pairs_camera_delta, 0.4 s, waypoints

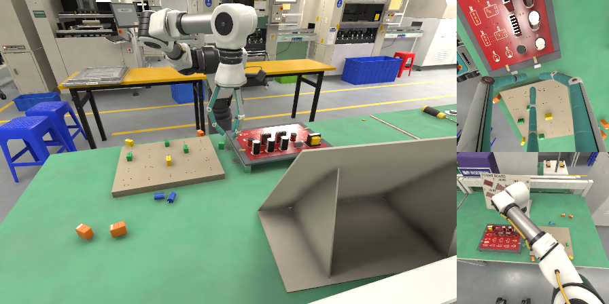R 5 -63 704, -1 84 55, -52 47 -72, 31, tips 0 -22 200, 19 11 200, -19 11 200. Base. Camera 398, 0 -85 -53

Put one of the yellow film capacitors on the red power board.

position x=-120 y=+23 z=-30 rotation rx=-1.5 ry=+27.5 rz=+17.0 grip=-1 thumb thumb_x=+0 thumb_y=-1 thumb_z=+0 index index_x=+0 index_y=+0 index_z=+0 middle middle_x=+0 middle_y=+0 middle_z=+0 | base forward=+0 left=+0 turn_left=+0.0
